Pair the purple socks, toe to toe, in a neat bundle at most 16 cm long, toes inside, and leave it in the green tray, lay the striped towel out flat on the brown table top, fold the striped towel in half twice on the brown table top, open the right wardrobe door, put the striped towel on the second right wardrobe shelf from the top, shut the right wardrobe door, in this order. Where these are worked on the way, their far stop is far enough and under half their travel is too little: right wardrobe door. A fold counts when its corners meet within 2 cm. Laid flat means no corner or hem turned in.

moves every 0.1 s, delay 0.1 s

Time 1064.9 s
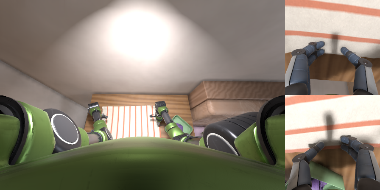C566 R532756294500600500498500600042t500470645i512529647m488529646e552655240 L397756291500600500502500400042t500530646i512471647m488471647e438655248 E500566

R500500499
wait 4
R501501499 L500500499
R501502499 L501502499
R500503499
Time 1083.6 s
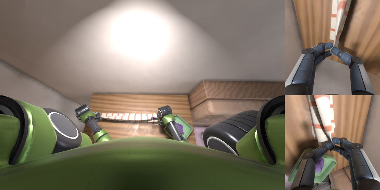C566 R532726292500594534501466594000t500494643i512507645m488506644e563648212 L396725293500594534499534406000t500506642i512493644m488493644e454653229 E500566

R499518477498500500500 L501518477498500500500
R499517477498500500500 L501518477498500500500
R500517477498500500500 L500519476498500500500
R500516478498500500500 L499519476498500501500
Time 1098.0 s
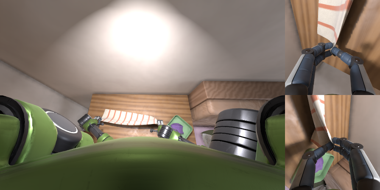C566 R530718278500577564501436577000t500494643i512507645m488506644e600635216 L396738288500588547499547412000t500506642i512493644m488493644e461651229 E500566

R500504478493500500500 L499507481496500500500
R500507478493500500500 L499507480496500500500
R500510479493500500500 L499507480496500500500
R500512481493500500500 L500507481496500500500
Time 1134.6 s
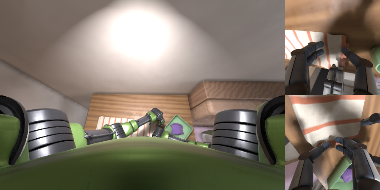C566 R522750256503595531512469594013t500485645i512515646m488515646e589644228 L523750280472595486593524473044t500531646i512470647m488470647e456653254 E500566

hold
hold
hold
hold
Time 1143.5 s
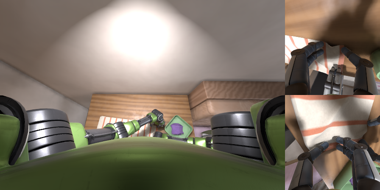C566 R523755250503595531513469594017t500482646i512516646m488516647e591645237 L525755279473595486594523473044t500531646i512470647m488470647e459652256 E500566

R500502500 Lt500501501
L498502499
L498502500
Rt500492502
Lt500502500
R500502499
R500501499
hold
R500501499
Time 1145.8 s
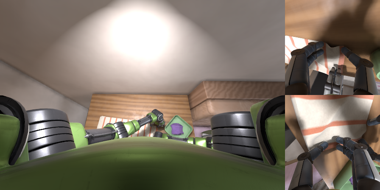C566 R523754250503595531513469594019t500480646i512516646m488516647e591645238 L525755279473595486594523473044t500531645i512470647m488470647e459652256 E500566

Rt500501500
hold
R498500500t500502500 L498503499
hold
R498500500 L498502500
Lt500501501
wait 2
R499496500
R499491500
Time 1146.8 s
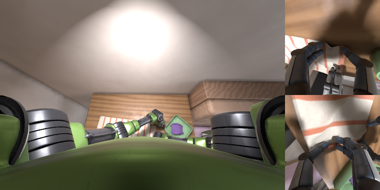C566 R522755250503595531513469594017t500482646i512516646m488516647e591645238 L525755279473595486594523473044t500531646i512470647m488470647e459652256 E500566

R501487500 L498500500
R503484500 L499499500
R504483500 L500497500
R504482500 L501494500
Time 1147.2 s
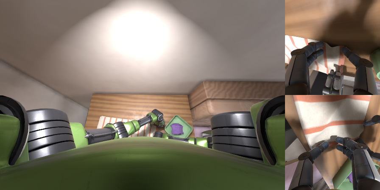C566 R523751250503595531512469594017t500482646i512516646m488516647e593644237 L525754279473595486594523473044t500532646i512470647m488470647e459652256 E500566

R505481500 L500487501
R506481499 L498479501t500499500
R506480499 L497474501
R506482499 L496473501
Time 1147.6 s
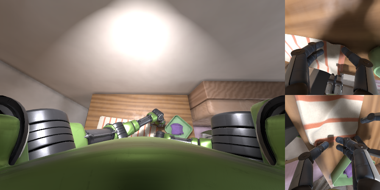C566 R524745250503595531513469594017t500482646i512516646m488516647e596642235 L525751279472595486593523473045t500532646i512470647m488470647e458652255 E500566

R504486499 L497480501t500500499
hold
hold
hold
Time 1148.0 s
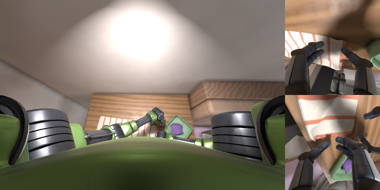C566 R526741250503595531513469594017t500482646i512516646m488516647e600640235 L524744280472595486593523473044t500531645i512470647m488470647e454653253 E500566

hold
B499500500
B491499500
B476498500
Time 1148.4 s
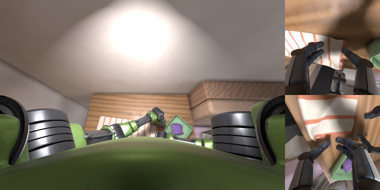C566 R526741249503595531513469594017t500482646i512516646m488516647e600640234 L524744280472595486593523473044t500531645i512470647m488470647e454653253 E500566

B461497501
B451497501
B449497501
B455497501
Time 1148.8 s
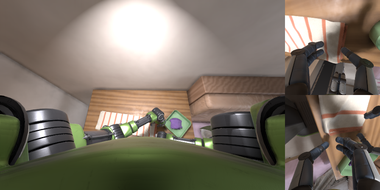C566 R526740248503595531513469594017t500482646i512516646m488516647e600640237 L524744278472595486593523473044t500531645i512470647m488470647e454653254 E500566

B467497500
B484499500
R499501508
hold
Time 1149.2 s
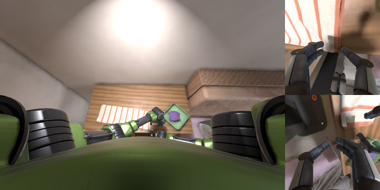C566 R526741252503595531512468594017t500482646i512516646m488516647e599640238 L524744283472595487593524473044t500531645i512470647m488470647e454653257 E500566

hold
hold
hold
hold
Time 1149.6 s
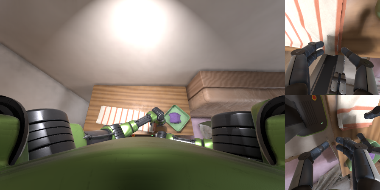C566 R526741249503595530513470594017t500482646i512516646m488516647e600640233 L524744279472595485593523473044t500531645i512470647m488470647e454653251 E500566

hold
hold
hold
hold
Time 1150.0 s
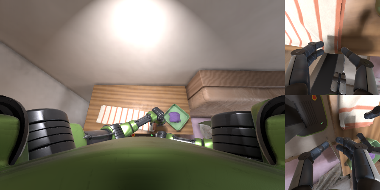C566 R526741250503595531513469594017t500482646i512516646m488516647e600640235 L524744280472595486593523473044t500531645i512470647m488470647e454653253 E500566

hold
hold
hold
R496497501500503501500 L495497502
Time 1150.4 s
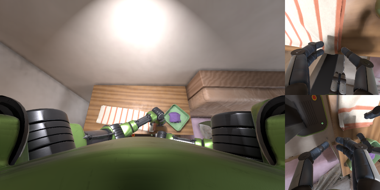C566 R526741250503595531513469594017t500482646i512516646m488516647e600640234 L524744280472595486593523473044t500531645i512470647m488470647e454653253 E500566

R492494503499506502500t500499500i500501501m500501500 L490495507501500499500
R486490507498512503500 L484491514501499497500
R481487510497516504500t500498499i500502500m500502499 L478489519502499496500i500501500m500501500
R475485513497520504500m500502500 L473487523503499496500t500499500
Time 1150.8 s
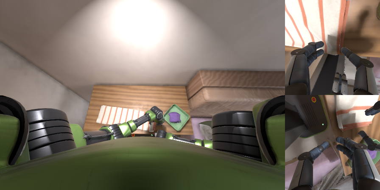C566 R524739251504596529520471593018t500482646i512517647m488517647e599640232 L521743283474596486594522474044t500531645i512470647m488470647e452654252 E500566

R471485514496522505500t500498500i500502500m500503500 L470486525503499496500
R468487515496524506500i500502500m500502500 L468486527503498496500
R466488516496524506500t500498500i500503500m500502500 L467488527503498495500
R466490516496525506500t500498500i500502500 L465489526503498495500
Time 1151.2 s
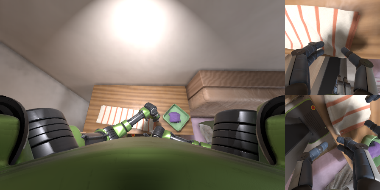C566 R515734255505597524543477587022t500480646i512519647m488519647e594642226 L513738291479597489595518476043t500531645i512471647m488471647e445655249 E500566

R465492516496525506500t500497500i500503500m500502500 L463491524503499495500
R463494516496525506500t500498500i500502500m500502500 L461493523504499496500
R461496517496525506500t500498500i500502500m500503500 L461496521504498496500
R461498518496525506500 L461498519503498496500
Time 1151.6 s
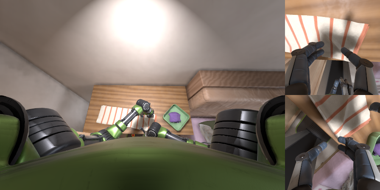C566 R505732260504598518566483573027t500477646i512522647m488521647e587645226 L502736299484598492597513478043t500531645i512471647m488471647e440655245 E500566

R461499518496525506500t500498500i500502500m500503500 L462499518503498496500
R460501519496525506500 L461501516503498496500
R458501520496525505500t500497500i500503500m500502500 L461503516503498496500
R456505520496525503500t500498500i500502500 L460506516503498497500
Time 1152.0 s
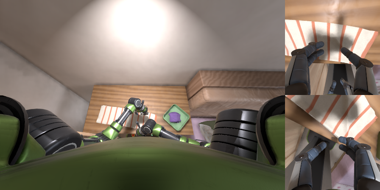C566 R492732266503599513584491553032t500475646i512524647m488524647e579649229 L490736305490599494598509481043t500531645i512471647m488471647e437655240 E500566

R454508520496525503500t500498500i500503500m500502500 L460508516502498497500
R452512520496525503500 L459509515502498497500
R451516521496525503500t500498500i500502500m500502500 L459510514502498497500
R450520521497526503500m500502500 L459512513503499497500
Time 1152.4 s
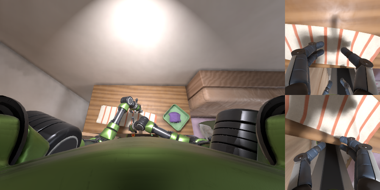C566 R478735273503600507596495528036t500473646i512527647m488526647e569653235 L477738310494600496598505483043t500531645i512471647m488471647e437655237 E500566

R450522521497525503500t500498500i500502500m500502500 L459514512503499497500
R450522521497524503500 L461515510503498497500
R453520521497522502500t500498500m500502500 L464514508502498497500
R460517518497518502500m500501500 L470513505
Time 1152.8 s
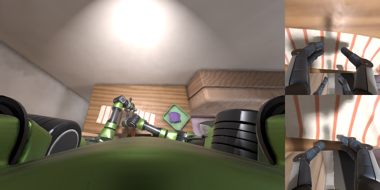C566 R463742279502600503600498502040t500471646i512528647m488528647e554655242 L465742314498600499599502485043t500531645i512471647m488471647e439655237 E500566

R469513514498514502500 L476511504501499498500
R481508509 L485507502
R490504504500505501500
R497501501
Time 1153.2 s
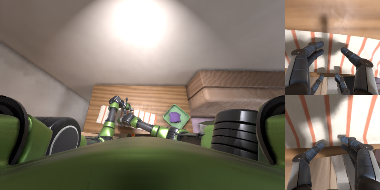C566 R454746284500600500599500487042t500470646i512529647m488529647e543654248 L458746315501600500599499486043t500531645i512471647m488471647e440655238 E500566

hold
hold
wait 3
R501500499
R502500499
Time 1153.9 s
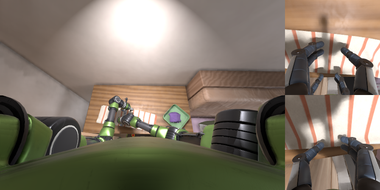C566 R453746284500600500599500486042t500470646i512529647m488529647e541654248 L458746315500600500599500486043t500531645i512471647m488471647e440655239 E500566

hold
hold
hold
R501505497 L502505501
R502510495 L503511503
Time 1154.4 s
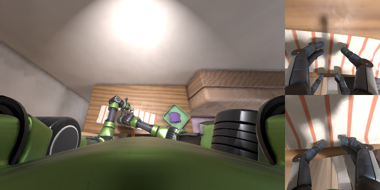C566 R453747284500600500599500486042t500470646i512529647m488529647e542654248 L458746315500600500599500486043t500531645i512471647m488471647e440655239 E500566

R502515495 L505516504500501501500
R501516496 L505517503
R501515497 L504515502
R501513498 L503512501
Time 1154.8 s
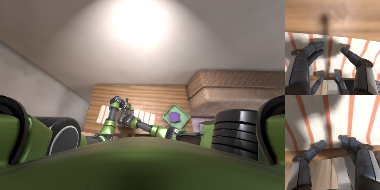C566 R454750283500600500599500486042t500470646i512529647m488529647e541654249 L459750316500600500599500485043t500531645i512471647m488471647e440655242 E500566

R501511499 L502510500
R501509499 L501508499
L501506498
hold
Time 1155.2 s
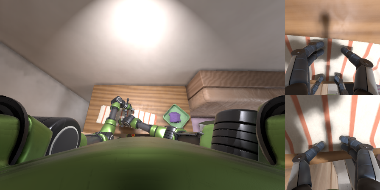C566 R454754283500600500599500486042t500470646i512529647m488529647e539654250 L459754317499600500599501485043t500531645i512471647m488471647e440655244 E500566

R500501499
hold
hold
hold
hold
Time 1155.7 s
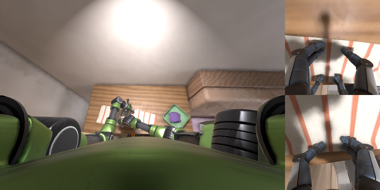C566 R454755283500600500599500486042t500470646i512529647m488529647e538654250 L459755316499600500599501485043t500531645i512471647m488471647e440655245 E500566

hold
hold
L501499499
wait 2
R501500499 L501500499
R501501499 L501501499
R501503499 L500502499
R501503499 L500503499
R500504499 L500503499
L501503499
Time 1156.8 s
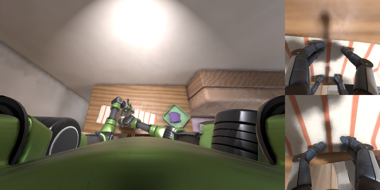C566 R454756283500600500599500486042t500470646i512529647m488529647e538654250 L459755316499600500599501485043t500531645i512471647m488471647e440655245 E500566

Rm500501500 L501503499
R501502499 L501503498
hold
Lt500500501
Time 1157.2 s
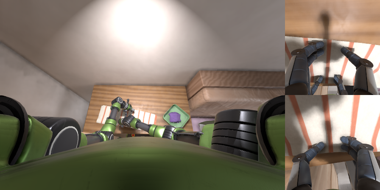C566 R453756283500600500599500486042t500470646i512529647m488529646e537654251 L459756317499600500599501485043t500530645i512471647m488471647e440655246 E500566

L500502499
hold
L500502499500500500500
R501502498
hold
Rm500501501
hold
Rt500504499i500497499m500499500 Lt500496499i500503499m500502499
Rt500511497i500492498m500493499 Lt500489497i500508498m500508498
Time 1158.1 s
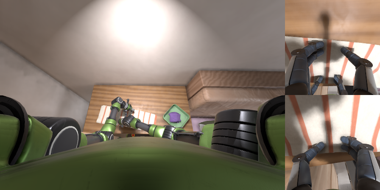C566 R453756283500600500599500486042t500470646i512529647m488529646e537654251 L459756317500600500599500485042t500530646i512470647m488471647e440655246 E500566

R502503499t500517495i500487497m500488497 Lt500483495i500513497m500513497
Rt500516495i500487497m500487497 Lt500483495i500513497m500513497
R501501499t500508498i500492499m500492499 Lt500490498i500509499m500509499
Rt500488504i500509503m500507503 Lt500498500i500504500m500504500
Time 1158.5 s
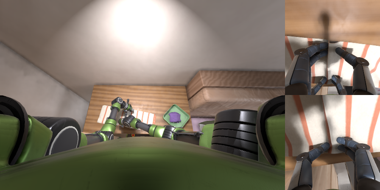C566 R454757283500600500599500486014t500486641i512517644m488518644e537654250 L459757316499600500599501485015t500514641i512482644m488482644e440655246 E500566

Ri500513504m500512504 Lt500502502i500501501m500500501
R501500499i500514503m500513504 Lt500501502i500501501m500501501
Ri500511502m500511503
Ri500509501m500509502 Lt500499500i500502500
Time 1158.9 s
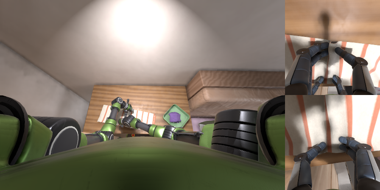C566 R453756283500600500599500486034t500474645i512526647m488525646e537654251 L459756317499600500599501485014t500514643i512484645m488484645e440655246 E500566

Lt500498500i500503500m500502500
Rm500507501 Li500502500
Ri500503500 Lt500500501i500501501m500500501
Ri500501500 Lt500501501
Rt500503500i500499500m500500501 Lt500500501i500501500m500501500
Ri500495500m500496500 Lt500492498i500507498m500507498
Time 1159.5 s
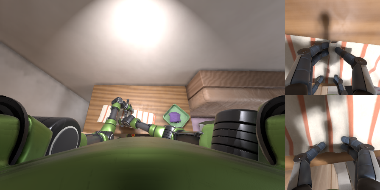C566 R453756283500600500599500486039t500473645i512530647m488528647e537654251 L459756317499600500599501485013t500515644i512484646m488484646e440655246 E500566

Ri500495500m500495500 Lt500484493i500513495m500513495
Ri500495500 Lt500481491i500517494m500516494
Rt500504499i500497499 L500502499t500484492i500515495m500513495
Rt500512497i500491498m500492498 Lt500490496i500509497m500509497
